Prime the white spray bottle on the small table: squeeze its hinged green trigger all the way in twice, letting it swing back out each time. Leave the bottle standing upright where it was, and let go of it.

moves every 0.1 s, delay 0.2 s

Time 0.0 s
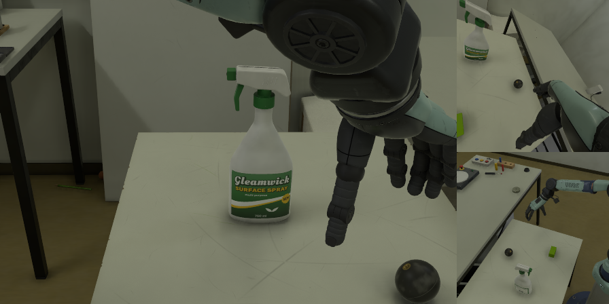C529 R533563346500600500570500572096t515488623i521606624m504606625r487607622l472604602e427483339

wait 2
Ri501500500r500489501l500498501
Ri502500500m501500500r500458494l502476507
Rm502500500r502436467l506446496
Rr503448447l507438468
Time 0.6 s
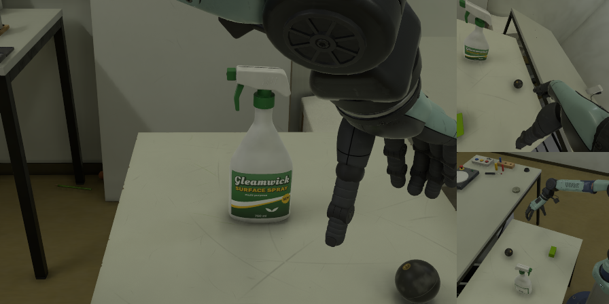C529 R533563346500600500570500572096t515488623i522605624m504606625r487600622l472603603e427483339

Ri501500500r502476456l504462454
Rl502488462
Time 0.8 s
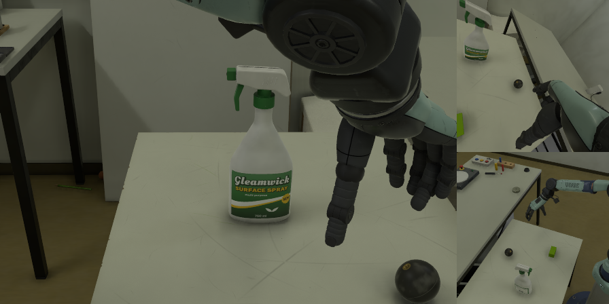C529 R533563346500600500570500572096t515488623i523605624m505606625r488551604l476564606e427483339

Rl500500484
Rt500501500i500498501m500499500r500501495l501500494
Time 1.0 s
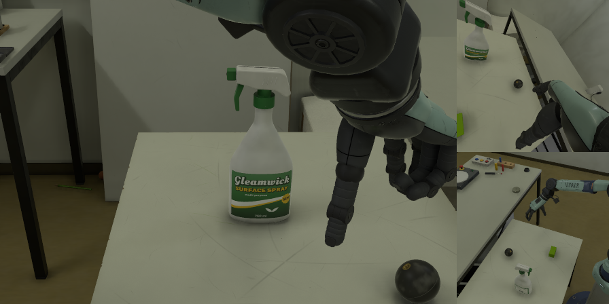C529 R533563346500600500570500572096t515488623i523605624m506606625r490540572l478538570e427483339

R499501503502501501500t500504501i500495501m500498500
R498502509506503503500t500513504i500491503m500493501r500500496l501500497
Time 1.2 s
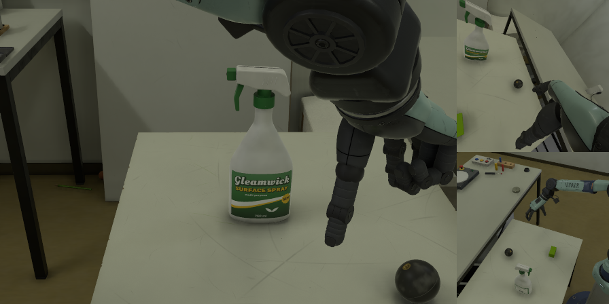C529 R533563346500600500570500572096t515488623i524605624m506606625r490540570l478538561e427483339

R496504516511505505500t500502501i500499500m500497500r500500499l500501500
R494505522515507507500l500500501
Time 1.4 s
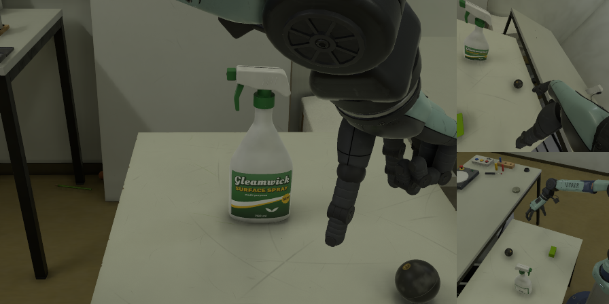C529 R533564347500600501570500571096t515490624i524602625m506605625r490540567l479539559e427483339

R492506527518508508500l500500501
R492507529520509509500
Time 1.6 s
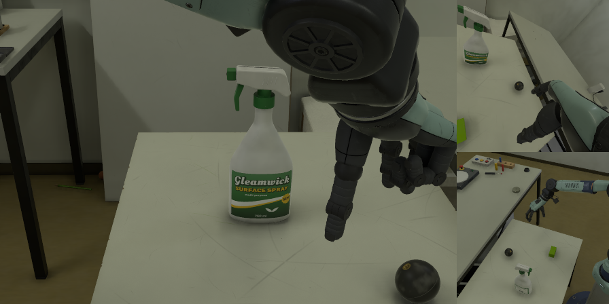C529 R532564350497600508572497569091t515495625i524600626m506601626r490540566l479539559e428484338

R491508530521509509500
R491509530521509509500
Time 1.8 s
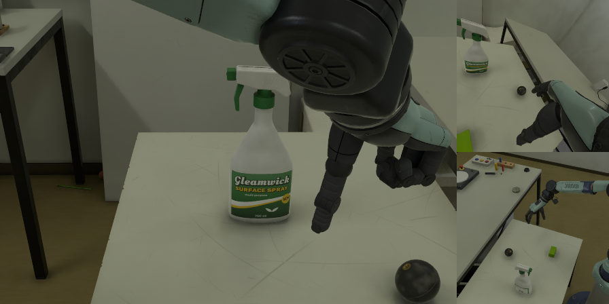C529 R531565355493598518576494565095t515492624i524602625m506602625r490540566l479539560e428484337

R490509530521509509500
R490509529520509509500
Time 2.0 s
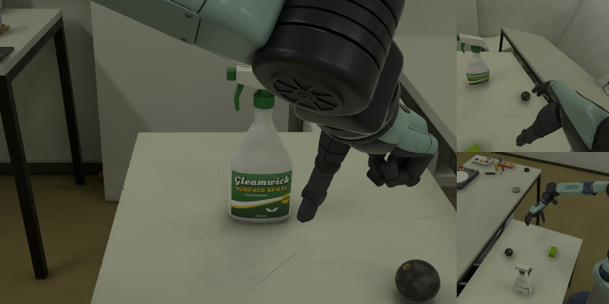C529 R529566360489595530579490560096t515492624i524602625m506602625r490540566l479539560e428485336

R490509529520509509500
R490510530520509509500
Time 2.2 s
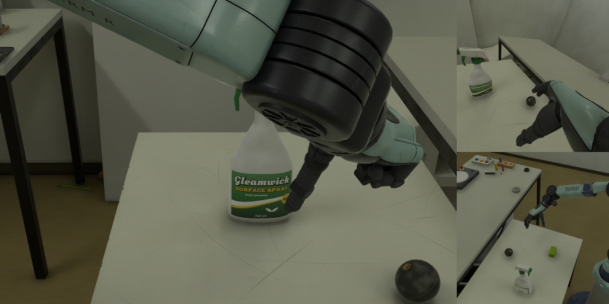C529 R527568367486588544584487553096t515491624i524602625m506602625r490540566l479539560e428485334

R490510530521509509500
R490510530521509510500
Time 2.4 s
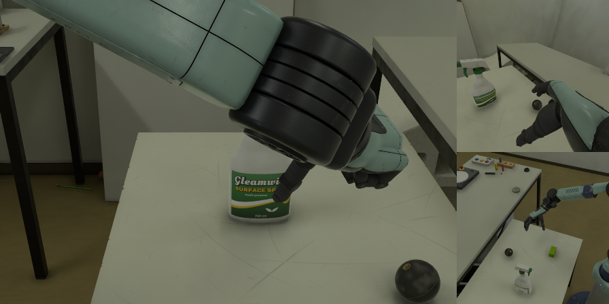C529 R526569371484584552586486549096t515491624i524602625m506602625r490540566l479539560e429486333

R489510530521509510500
R489510531521509510500
